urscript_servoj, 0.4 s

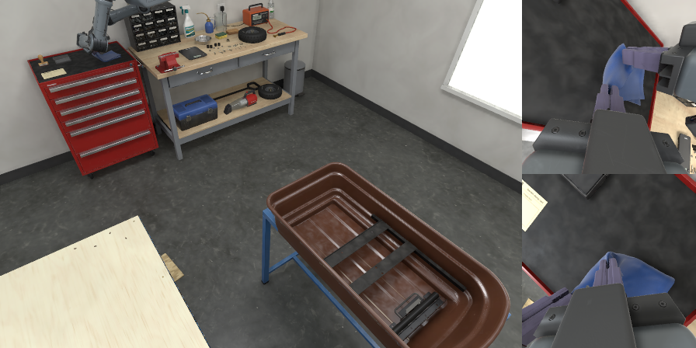R joints 36 -15 -36 40 -10 -49 17, 614 113 1059, 40 25 -88, 53 -85 0, 4. L joints 4 25 -20 87 -32 -25 59, 535 165 1058, 59 -44 -67, -17 -88 44, 5. Torso joints 754. Base. Camera -1779 1496 2049, 40 -62 -68, -84 -55 0
servoj([0.6321, -0.2555, -0.6265, 0.7027, -0.1787, -0.8523, 0.3018]) # right
rq_move(244) # right
servoj([0.0721, 0.4314, -0.3468, 1.5155, -0.5506, -0.4357, 1.0330]) # left
rq_move(241) # left
set_torso([0.754])
set_base([0.000, 0.000, 0.0000])

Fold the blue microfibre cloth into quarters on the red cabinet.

servoj([0.6138, -0.2736, -0.6594, 0.6902, -0.1660, -0.8238, 0.2918]) # right
rq_move(251) # right
servoj([0.0242, 0.4536, -0.3135, 1.5242, -0.5212, -0.4233, 1.0446]) # left
rq_move(237) # left
set_base([0.000, 0.000, 0.0001])
